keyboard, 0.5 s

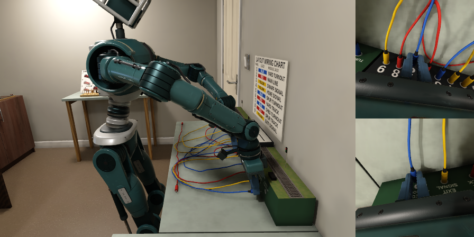R 226 456 660, 17 98 -1, 5 0 100, 11. L 236 458 980, 16 97 -15, 5 14 99, 11. Base. Camera 508, -2 30 95, 100 5 0

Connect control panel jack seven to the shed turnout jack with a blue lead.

R> d4 f2 s1 x11 L> d3 w2 x11
